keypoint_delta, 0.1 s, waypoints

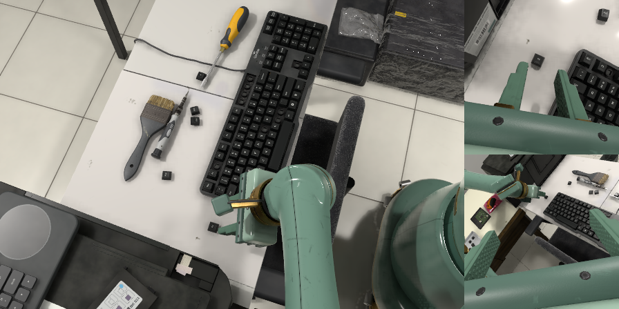R 263 458 472, -69 52 -51, -48 21 86, 110. L -23 782 200, -51 86 5, 8 -1 100, 34. Camera 851, -2 93 38, 100 2 0

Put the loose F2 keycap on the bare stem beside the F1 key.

R500500500 L480519487509498520491498524
